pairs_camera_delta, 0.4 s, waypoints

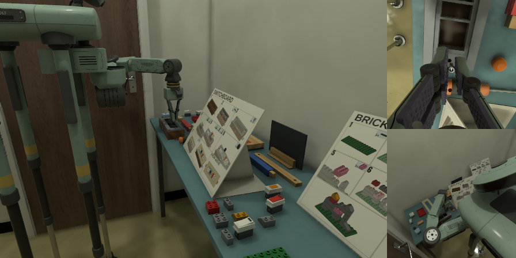R -96 -61 1176, 1 94 33, 90 -15 40, 8. Base. Camera 1184, -1 -95 -32

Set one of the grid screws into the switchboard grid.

position x=+1 y=+23 z=-2 rotation rx=-0.6 ry=-0.2 rz=+0.0 grip=-8 | base forward=+0 left=+0 turn_left=+0.0
